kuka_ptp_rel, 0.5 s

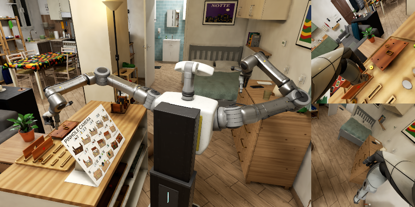R joints 75 71 -30 111 -102 102 -129, 546 -237 327, 0 0 -100, 100 0 0, 104, tips 9 -10 133, 25 112 135, 7 113 135, -11 113 131. L joints 82 104 109 82 -70 -76 -83, -215 774 151, 1 1 -100, 0 -100 -1, 4, tips 16 -36 134, 17 -66 135, 7 -48 81, -11 -44 71. Torso joints 696. Base. Camera -877 -262 808, 81 40 -42, 44 -90 0

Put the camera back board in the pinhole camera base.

R: PTP_REL {A1 0.02, A2 -0.08, A3 -0.06, A4 -0.10, A5 -0.06, A6 -0.01, A7 -0.05}
L: PTP_REL {A1 4.21, A2 15.09, A3 1.15, A4 -17.72, A5 -9.36, A6 10.90, A7 12.13}
L: GRIP(4.7)
